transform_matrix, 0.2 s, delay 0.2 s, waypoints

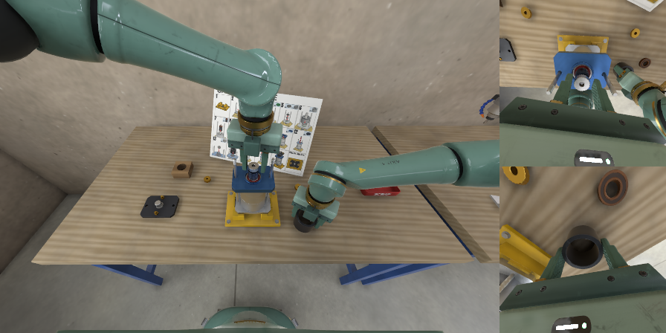R 396 -180 37, 0 0 -100, -50 -87 0, 65. L 451 -11 228, 0 0 -100, -19 -98 0, 37. Base. Head 0 48. Camera 163 0 546, 67 0 -74, 0 -100 0
right matrix: 0.867 -0.499 0.002 0.396 -0.499 -0.867 0.004 -0.180 0.000 -0.005 -1.000 0.037; gripper: 0.065
left matrix: 0.983 -0.185 0.000 0.451 -0.185 -0.983 0.002 -0.011 0.000 -0.002 -1.000 0.228; gripper: 0.037
base: 0.000 0.000 0.000
head: 0.001 0.839

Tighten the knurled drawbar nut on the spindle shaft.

right matrix: 0.866 -0.499 0.003 0.396 -0.499 -0.866 0.003 -0.180 0.001 -0.003 -1.000 0.038; gripper: 0.055
left matrix: 0.765 0.643 -0.003 0.451 0.643 -0.765 0.003 -0.010 0.000 -0.004 -1.000 0.228
